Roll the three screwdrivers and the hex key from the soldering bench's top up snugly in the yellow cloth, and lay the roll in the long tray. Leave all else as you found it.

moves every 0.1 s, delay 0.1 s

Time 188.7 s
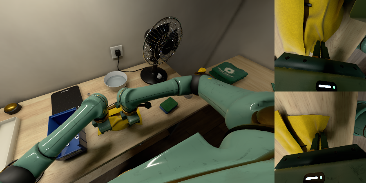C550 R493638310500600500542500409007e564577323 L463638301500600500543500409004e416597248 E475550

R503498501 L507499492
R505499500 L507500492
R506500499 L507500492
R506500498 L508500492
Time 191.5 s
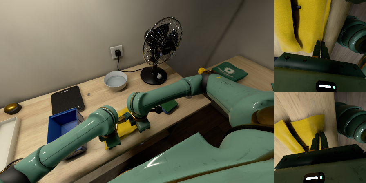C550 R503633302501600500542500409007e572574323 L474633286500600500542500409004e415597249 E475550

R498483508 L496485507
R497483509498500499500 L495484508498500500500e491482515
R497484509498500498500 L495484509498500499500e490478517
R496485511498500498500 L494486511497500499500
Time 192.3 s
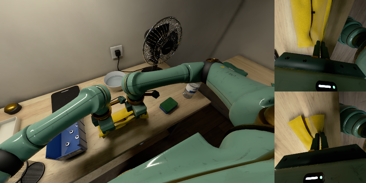C550 R499621311503600494542493409007e569565328 L470620296504600494542493410004e410583259 E475550

R493495515497500499500 L492494515497500499500
R493497516498500499500 L492496516497500499500
R493498516498500498500 L492497516497500499500
R493499517497500498500 L492498516497500499500e506498505
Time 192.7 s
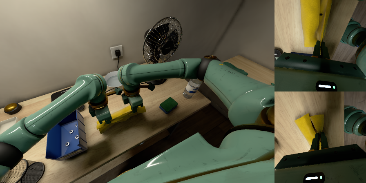C550 R496619318505599490542488410007e566563329 L466618303506599489542488410004e411580262 E475550

R493500517497500498500 L492499516497500499500
R493501517497500498500 L493501516497500499500
R494502516497500498500 L494500516497500499500
R494504515497500499500 L493503515497500499500
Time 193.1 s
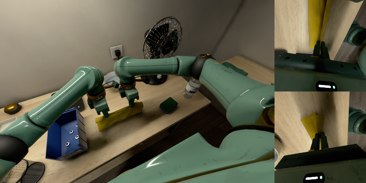C550 R493620325508598484541482411007e561563330 L463618311508598484542482411004e414579265 E475550

R493507515497500499500e488507498 L492505515496501498500
R493509513496500498500 L492508515496500498500
R493509513496500498500 L493510514497500499500
R493510512497500498500 L494511513497500499500
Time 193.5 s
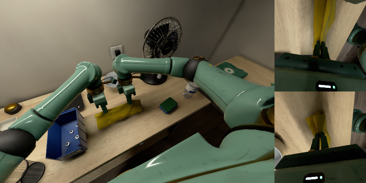C550 R490623332510597478541475412007e555565329 L460621317510597478541476412004e419578267 E475550

R494512510497500498500 L495512511496500498500
R496512508497500498500 L495511509497500498500
R497510507498500499500 L496511506497500499500
R498507504499500499500 L498509504
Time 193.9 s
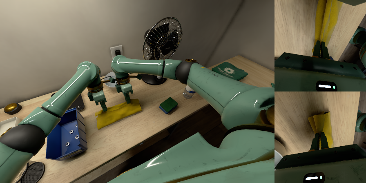C550 R488628336513595473540470413007e549567328 L458626321513595472540469414004e425578269 E475550

R499505502499500500500 L498506502499500500500
L499503500
hold
R500500500
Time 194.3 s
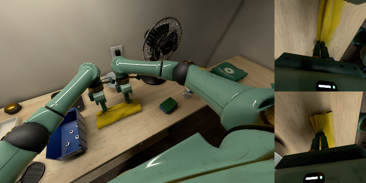C550 R487630337513595472540469414007e548568327 L458628322513595472540469414004e426578270 E475550

hold
hold
R501497499 L500497500e501503499
R501494499501500500500 L500495499
